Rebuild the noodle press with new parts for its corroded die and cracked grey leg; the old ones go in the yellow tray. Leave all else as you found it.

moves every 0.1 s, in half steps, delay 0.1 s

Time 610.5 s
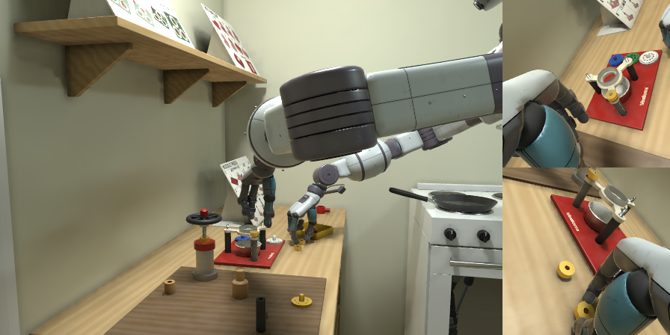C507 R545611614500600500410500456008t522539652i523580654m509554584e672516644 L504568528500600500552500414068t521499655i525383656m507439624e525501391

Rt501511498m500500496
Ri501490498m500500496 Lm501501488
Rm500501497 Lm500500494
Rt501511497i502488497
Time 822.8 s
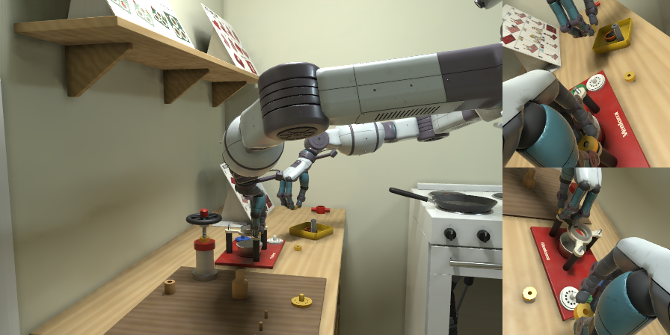C507 R539580621500600500414500449017t521539653i533577654m508575654e671510645 L503587562499600499483499402017t521462652i534425655m508423654e518495432

L500500500499570498500e520588544
L500500500499578498500e516550571
L500500500498584501500e513516592
L500500500498588501500e516500606
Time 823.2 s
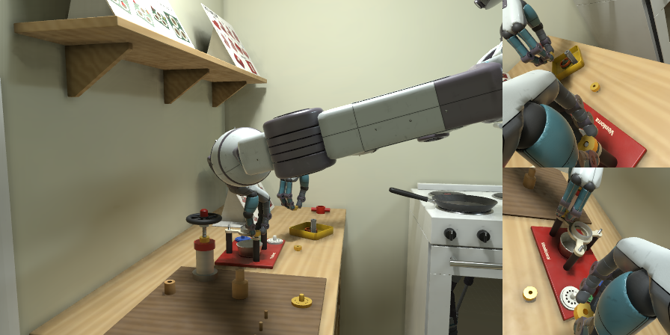C507 R539580621500600500414500449017t521539653i533577654m508575654e671510645 L503587562500600501429501430017t521462652i534425655m508423654e522514445

L498500501498584501500e518492610
L501500502498564501500e517488590
L501498502496542502500e513488561
L500498500496520502500
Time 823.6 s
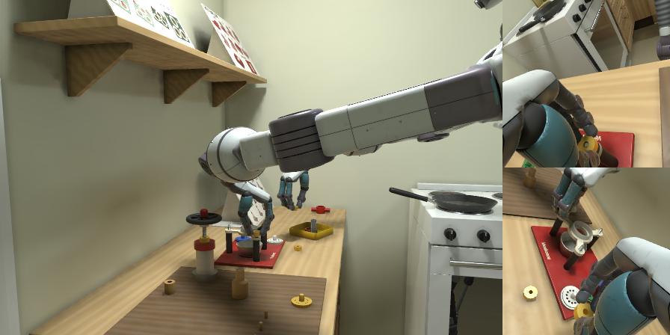C507 R539580621500600500414500449017t521539653i533577654m508575654e671510645 L503587562501600501405501470017t522462652i534425655m508424654e526513462

L500500500496506502500
hold
hold
Lt501492498i499505498m500503499
